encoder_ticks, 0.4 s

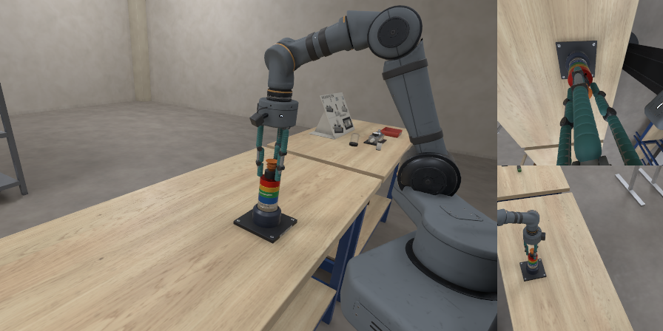R joints 35 -65 18 94 -23 79 34, 495 86 1031, 1 0 -100, -45 -90 0, 45. Torso joints 744. Base. Camera -79 516 1323, 79 -49 -36, -50 -86 7
2449,1303,2256,3121,1789,2949,2439,45,744,0,0,2048

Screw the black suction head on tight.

2452,1301,2254,3125,1793,2942,1897,45,744,0,0,2048
